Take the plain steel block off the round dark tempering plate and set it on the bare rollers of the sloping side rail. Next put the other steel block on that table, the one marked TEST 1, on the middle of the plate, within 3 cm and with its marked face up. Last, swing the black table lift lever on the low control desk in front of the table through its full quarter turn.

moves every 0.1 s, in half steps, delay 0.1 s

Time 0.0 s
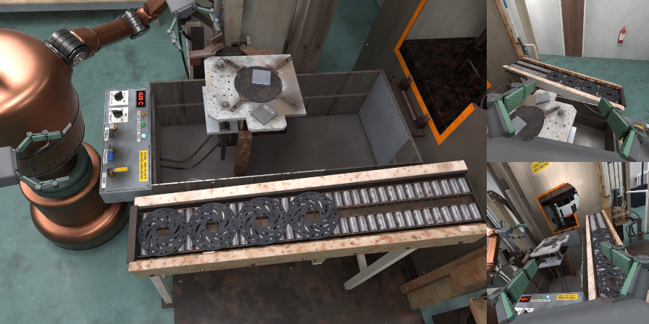C560 R392738382591517537535510407138e304800321 L481733502545533417412530464138e405782576

hold
L499498498
L502494495500502500500e498486507
L507488489502504499500e499470513
L512484481503506501500e496446523
L518478470503508501500e497424527
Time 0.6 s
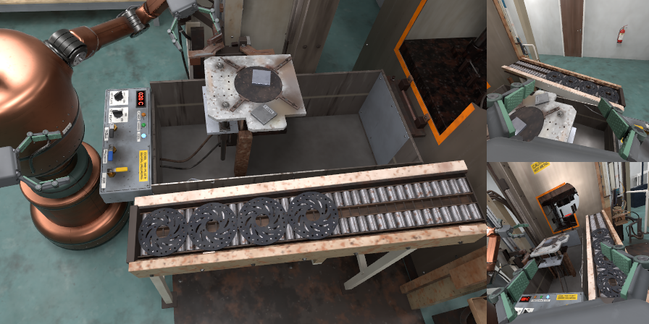C560 R392738383591517537535510407138e304800321 L482732501544534417411531465138e405777578

L529478457503508503500e503408525
L540478446502506506500e508392521
L551486438503504507500e514380514
L563500434502502510500e518374502
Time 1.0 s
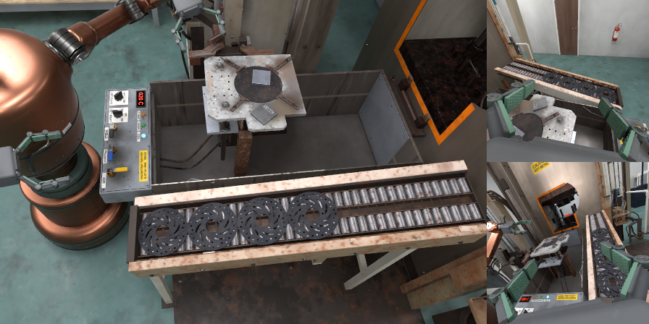C560 R392738383591517537535510407138e303800321 L487728494539537416409529470138e405763582

L574512429502498510500e524380491
L583528430502494512500e532384477
L585542436504492511500e539394466
L585556442504488511500e537412462
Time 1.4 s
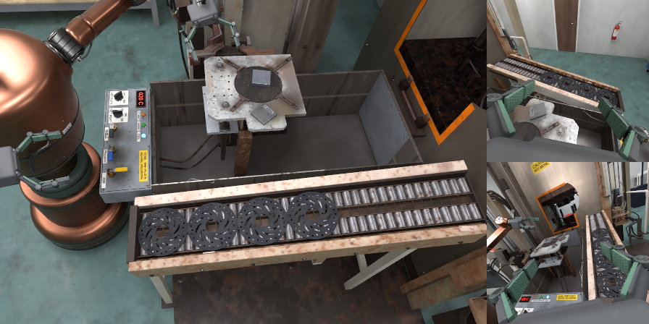C560 R392738383591517537535510407138e304800321 L499729481536541416407523471138e410740580

L580560451505488509500e536430461
L567560462505486507500e535446461
L554550473506488504500e528462468
L536538482e519478478
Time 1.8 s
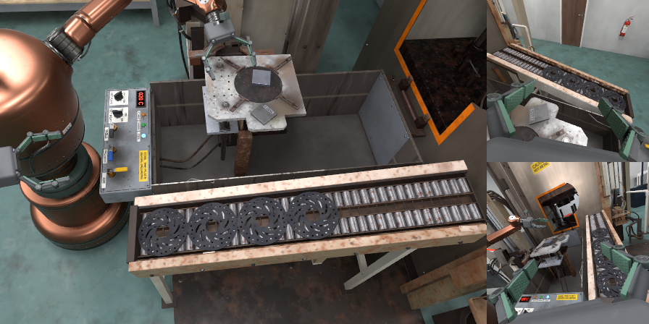C560 R392738383591517537535510407138e304800321 L515741471538547421408517466138e419724571

L518520491e508486488
L506508498500498500500e503498497
L500500500500498500500
hold
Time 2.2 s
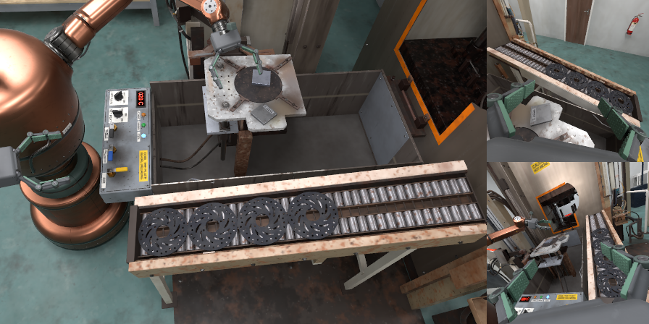C560 R392738383591517537535510407138e304800321 L519745469540549422408517464138e420722569

hold
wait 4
L499500498
L500500494
L500500489
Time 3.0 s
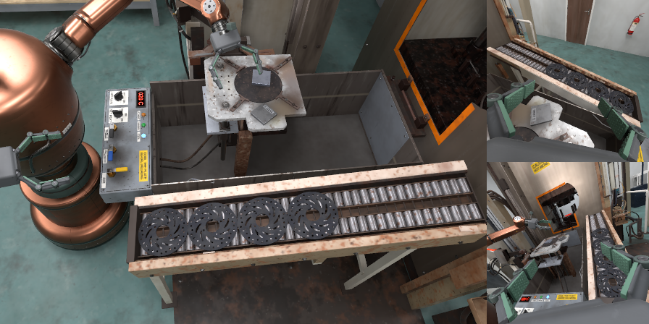C560 R392738382591517537535510407138e304800321 L519745469540549422409517463138e420723570

L499500487497500499500
L500502483
L499502481497500499500
L500502477497502499500
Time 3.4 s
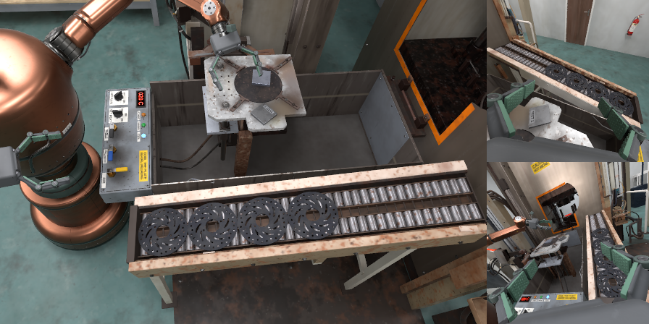C560 R392738382591517537535510407138e304800321 L519746467540548422409517463138e421722569

L499500475e509504495
L500502472495500498500e511506494
L499500470e512504491
L499504470495500498500e508500493
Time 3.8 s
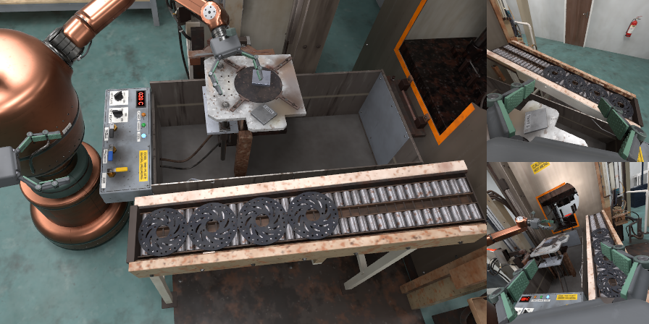C560 R392738383591517537535510407138e304800321 L519746462540546421409517463138e423722567

L501500468e511498489
L502500467495500498500
L500500466497498497500
L501502468497496497500
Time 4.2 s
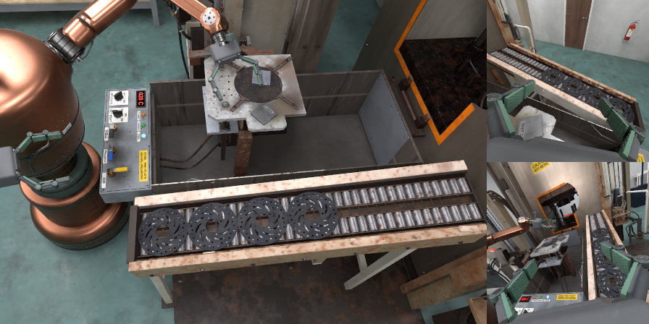C560 R392738383591517537535510407138e304800321 L519746457541543420409517463138e424722565

L503498469496496495500e509494490
L505498473496496495500e509494490
L505496474496496495500e509492490
L507496478497494497500e507488489
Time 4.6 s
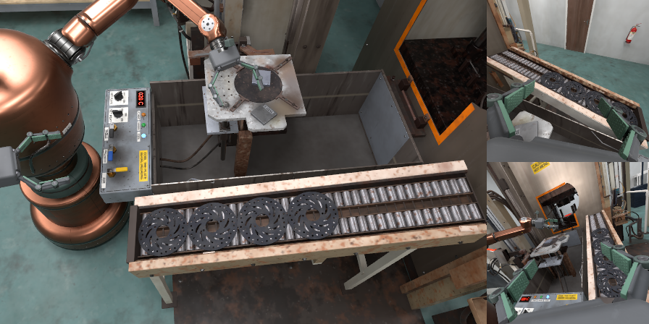C560 R392738382591517537535510407138e304800321 L520746450544540420410519460138e426719563

L508496482497492497500
L512496487499490496500
L514494491498490494500
L514490497498488494500e498482494
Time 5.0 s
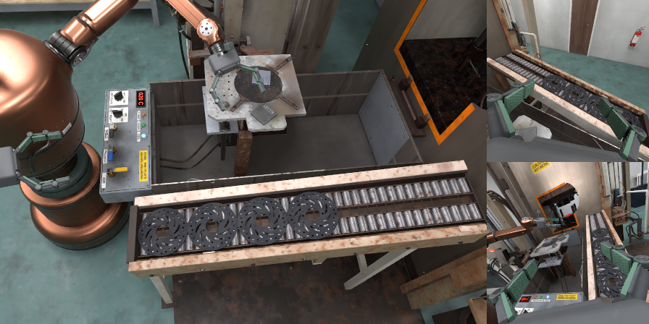C560 R392738382591517537535510407138e304800320 L522746447549538421413520456138e427717561

L515490505498488494500e499490498
Re497500503 L518490513498486494500e492474497
L520492520499484496500e489474498
L525488527498480494500e484468497
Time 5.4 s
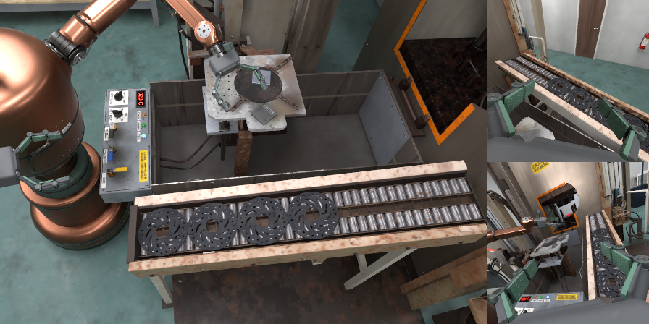C560 R392738383591517537535510407138e303800321 L524745448555536424416522450138e427714560

L532484544498474494500
L532482556498472494500
L529486560496474495500
L524492557497476497500
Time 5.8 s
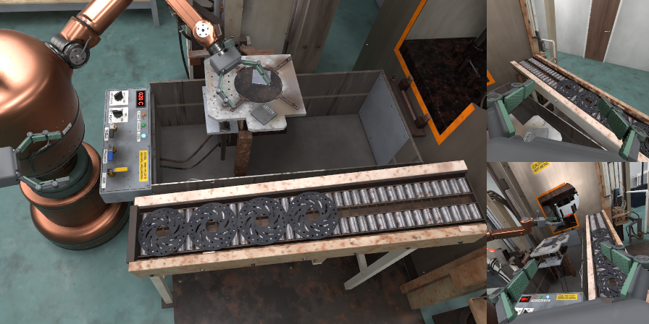C560 R392738383591517537536510407138e304800320 L529742454566533432425524438138e423709561

L523494562497476497500
L522494569497474499500e473482512
L519498574497474499500e474490516
L519502578498472501500e472492517
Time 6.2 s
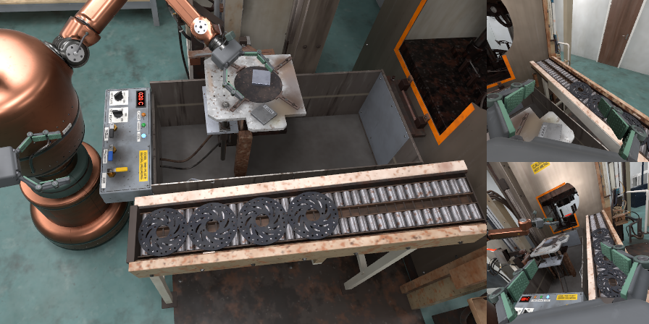C560 R392738382591517537536510407138e304800321 L533741464575530441434523429138e420708563

L516506582496472501500e473498519
L512510583494472502500e473502519
L508512584494474502500e472504521
L505518581494474502500e474508521
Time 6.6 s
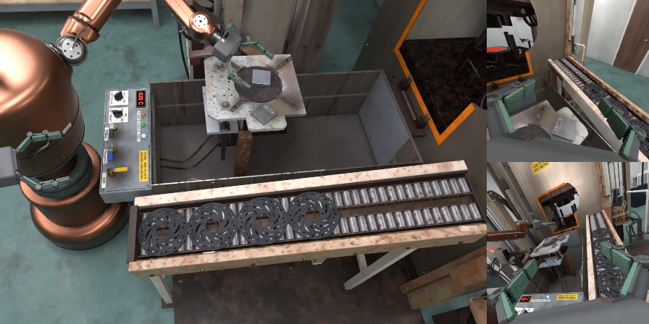C560 R392738382591517537536510407138e304800321 L536742479583530454447521418138e415707566

L503522580495474504500e474510521
L499528577494474507500e475512520
L496532574494476507500e477514519
L493534571494478507500e477516519
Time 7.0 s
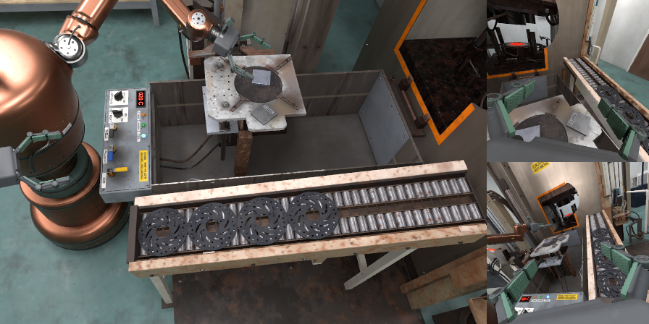C560 R392738382591517537536510407138e304800320 L537746494589531466460516410138e410709570

L489538568495478508500e479520519
L488542560495480508500e483520517
L486544554495480508500e485522516
L484544549495482508500e488522513
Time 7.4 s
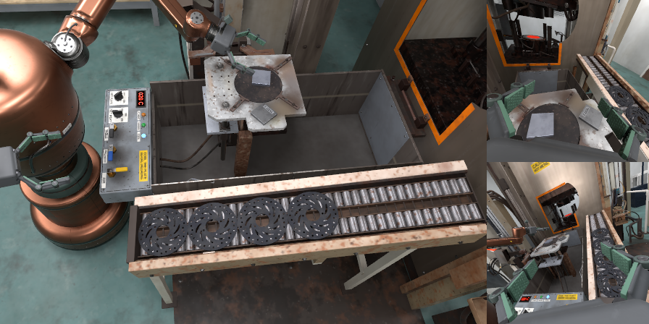C560 R392738382591517537536510407138e304800320 L536753506591534477472511405138e406712573

L484544542495484510500e488522513
L484544536495486510500e488522513
L484542532495486510500e493520509
L483542528495488510500e493520509
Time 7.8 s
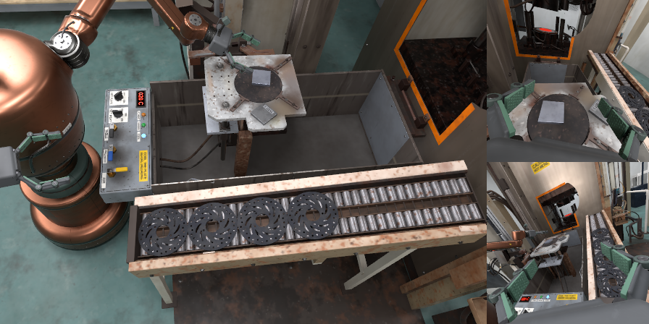C560 R392738382591517537536510407138e304800321 L533761514591538486482506402138e403716576

L485538523495490508500e491518510
L486534518497492508500e494518507
L486530514497492508500e496516506
L487528511498494507500e496516506
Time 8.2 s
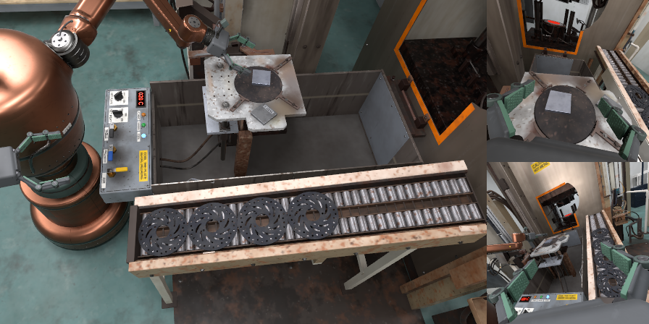C560 R392738383591517537536510407138e304800321 L530769519590544491489502401138e402720578

L488524509498494505500
L490518508
L493512505499496503500
L496508501499498503500
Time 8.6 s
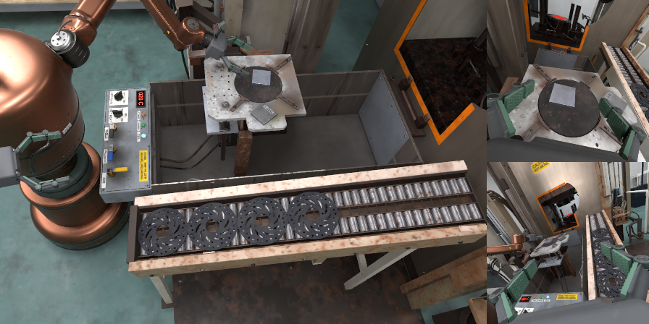C560 R392738383591517537535510407138e304800321 L528773521589546493492501400138e401722579

L498504501
hold
hold
hold
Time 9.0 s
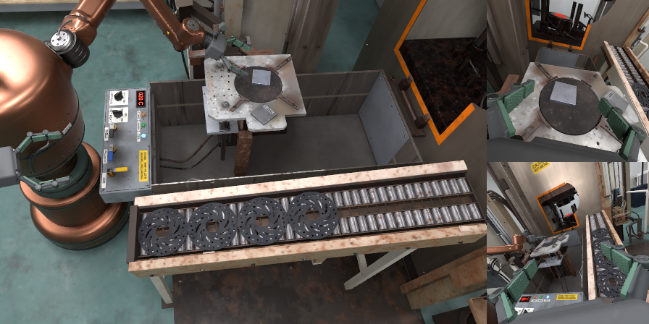C560 R392738383591517537535510407138e304800321 L528774521588547494493500400138e401722579

L513516499500500500462
L527536498
L540560498
R500500500 L541568495e556492472
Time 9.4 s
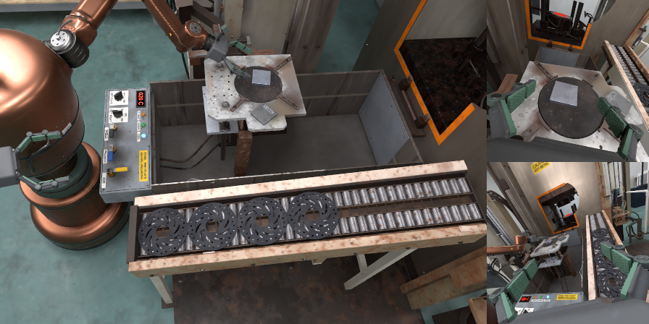C560 R392738382591517537535510407138e304800321 L531778521588547494493500400130e404722578

L531564497e550488473
L518552497e538488477
L506532500e522494485
hold
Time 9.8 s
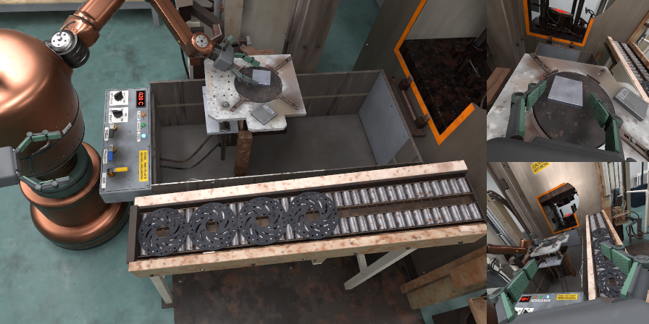C560 R392738383591517537535510407138e304800321 L536790520588547494493500400100e414720572

hold
L498498501
hold
L500500500500500500463
hold
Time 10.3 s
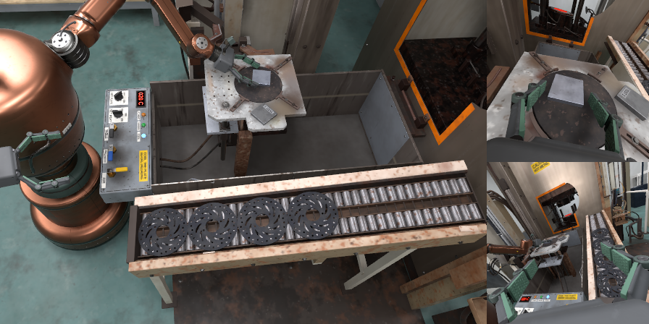C560 R392738383591517537535510407138e304800321 L536790520588547494493500400100e414720572

hold
hold
hold
hold
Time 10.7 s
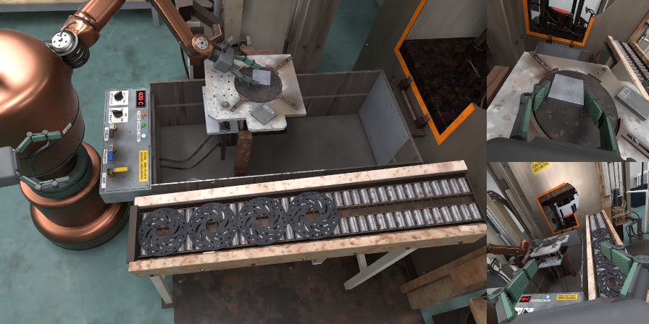C560 R392738382591517537535510407138e304800321 L536790520588547494493500400079e414720572

hold
hold
hold
hold
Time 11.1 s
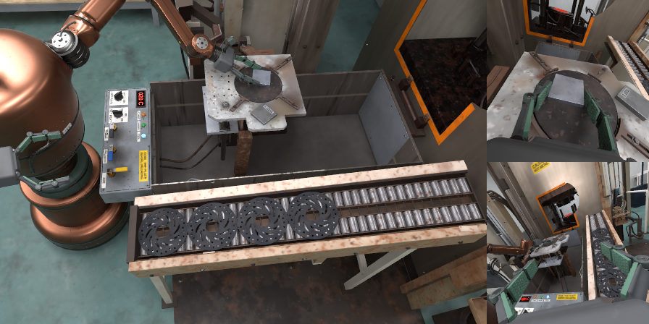C560 R392738382591517537535510407138e304800321 L536790520588547494493500400077e414720572

hold
hold
L500472500
L502444493
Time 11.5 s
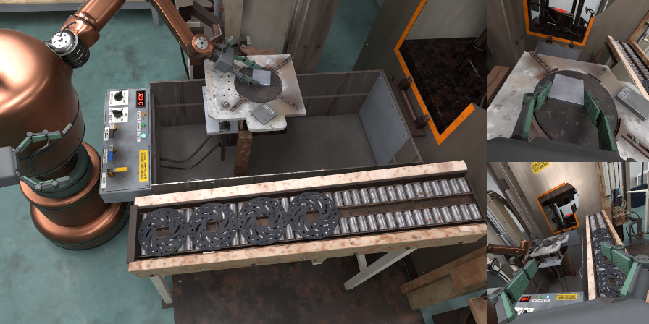C560 R392738383591517537535510407138e304800321 L536790520588547494493500400077e414720572

L513414472
L520404445500502496500
L532418415500504494500
L540438397499504492500
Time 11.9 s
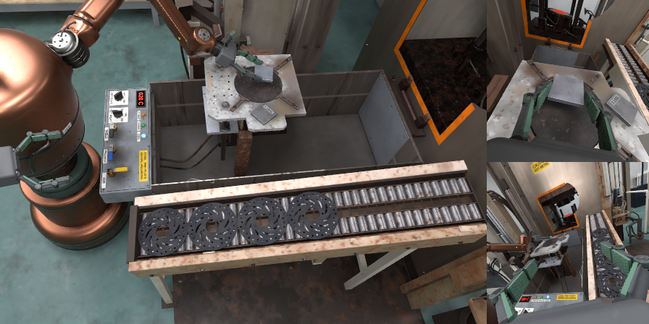C560 R392738383591517537535510407138e304800321 L539776514588548493492500400077e415718571

L545456387499504492500
L548462384499504492500
L547466382499504492500
L546468384499504492500
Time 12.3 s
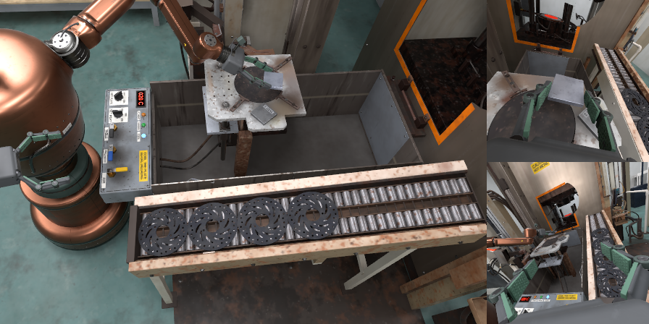C560 R392738383591517537535510407138e304800321 L547769494589545491490500401077e429718560

L546470384499504492500e572498424
L546468384499504492500e568494419
L546466384499504492500e564494414
L543468383500504494500e560500411
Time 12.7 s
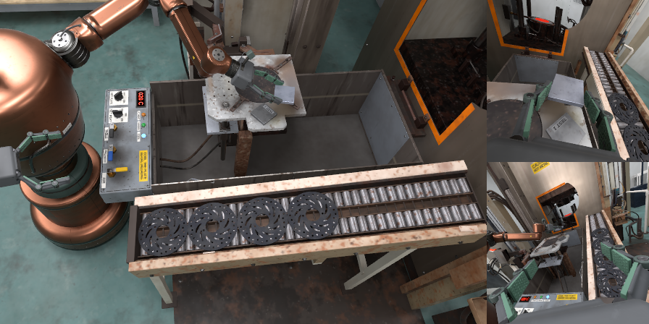C560 R392738383591517537535510407138e304800321 L555765476590542489488500401077e439718549

L544470385500504494500e555500409
L546468384500506494500e551500404
L546466384499506492500e546502401
L546466384499504492500e542506396
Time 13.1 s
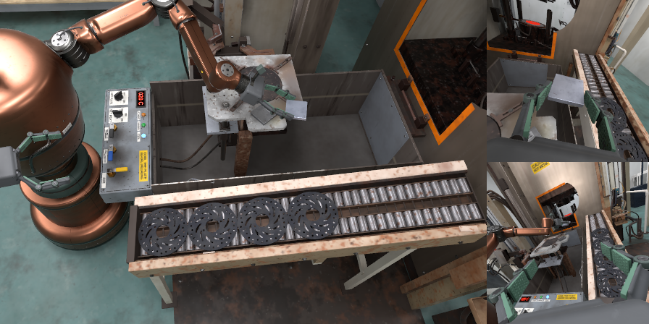C560 R392738382591517537535510407138e303800321 L564760454591539487485500401077e450718532

L546468384499504492500e537508394
L546468384499504492500e531508390
L544466385499504492500
L544466385499504492500
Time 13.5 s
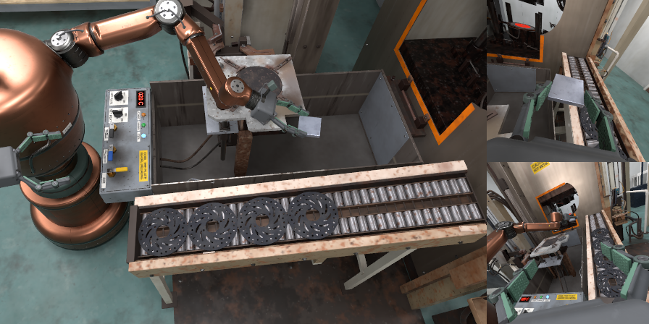C560 R392738382591517537535510407138e303800321 L574755430592536484482500402077e458719507

L544468389499504492500
L542472396499504492500
L533474417499504492500
L524478440
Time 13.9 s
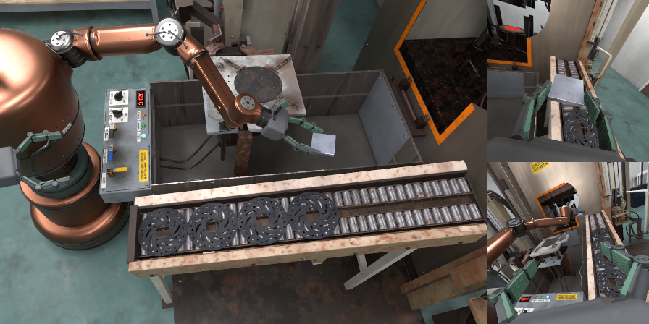C560 R392738382591517537535510407138e303800321 L582750410592533481480501402077e459723485

L511484468
L505488490
hold
hold
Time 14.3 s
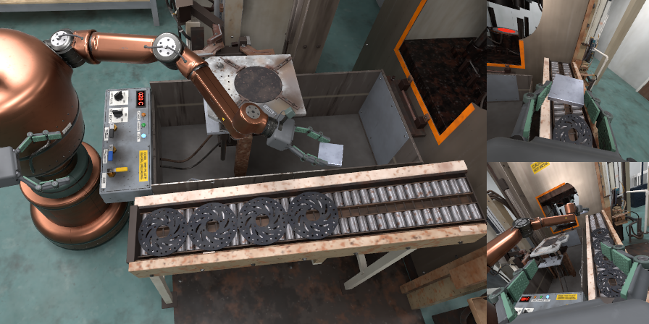C560 R392738382591517537535510407138e303800321 L584749403593532480479501402077e459725479

hold
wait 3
L499492503
hold
hold
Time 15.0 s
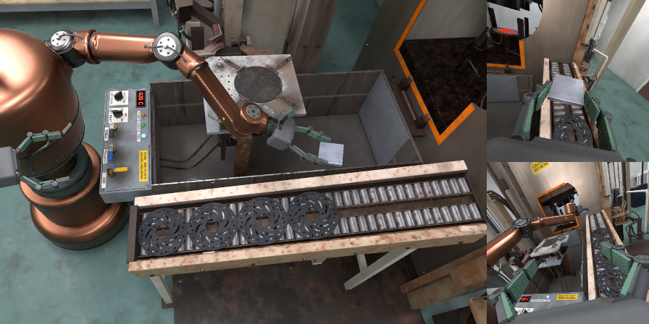C560 R392738382591517537535510407138e303800321 L584749404593532480479501402077e459725479

hold
hold
Le497484497
Le493474494
Le491466488
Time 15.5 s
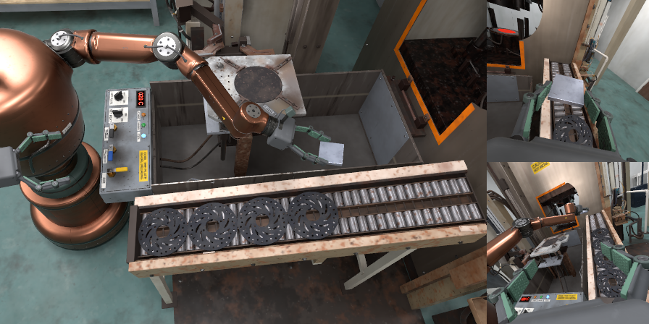C560 R392738382591517537535510407138e304800321 L585748404593531480479501402077e458723479

Le489468489
Le491470486
Le491472486
hold
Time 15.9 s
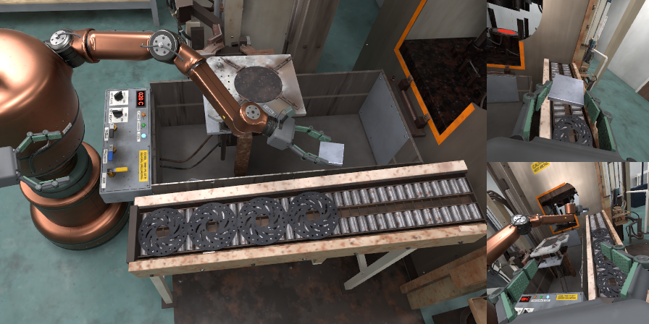C560 R392738382591517537535510407138e304800321 L584748404593531480479501402077e457717476

hold
hold
hold
hold
R498504501 L497500499
